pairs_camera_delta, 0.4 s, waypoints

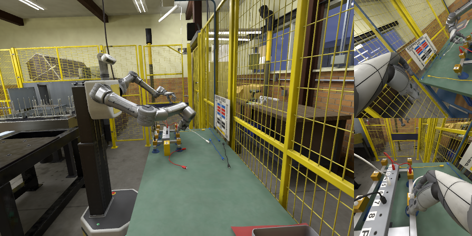R 7 108 1411, -49 82 31, 31 -17 94, 3, tips 17 36 121, 19 62 124, 7 49 67, -11 46 60. L -37 -167 1905, 42 90 -10, -67 38 63, 13, tips 16 -30 122, 18 -71 123, 7 -47 81, -10 -44 71. Base. Camera 1369, -4 -97 -22

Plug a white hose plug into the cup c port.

R: position x=+0 y=+3 z=+1 rotation rx=+0.0 ry=+0.0 rz=+0.1 grip=-3 thumb thumb_x=+2 thumb_y=+13 thumb_z=-4 index index_x=+2 index_y=-13 index_z=-7 middle middle_x=+0 middle_y=+0 middle_z=+0 ring ring_x=+0 ring_y=+0 ring_z=+0 | L: position x=+1 y=+0 z=+0 rotation rx=+0.1 ry=+0.0 rz=+0.1 grip=-1 thumb thumb_x=+1 thumb_y=+0 thumb_z=+0 index index_x=+0 index_y=+0 index_z=+0 middle middle_x=+0 middle_y=+0 middle_z=+0 ring ring_x=+0 ring_y=+0 ring_z=+0
